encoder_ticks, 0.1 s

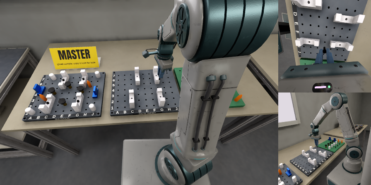R joints -26 13 -24 117 7 51 -107, 473 29 141, 0 0 -100, 97 25 0, 11. Torso joints 493. Base. Head -1 54. Camera -4 149 644, 58 -1 -81, -1 -100 0
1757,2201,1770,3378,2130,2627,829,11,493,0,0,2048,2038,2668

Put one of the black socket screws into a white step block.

1768,2231,1829,3331,2126,2638,626,0,493,0,0,2048,2037,2667
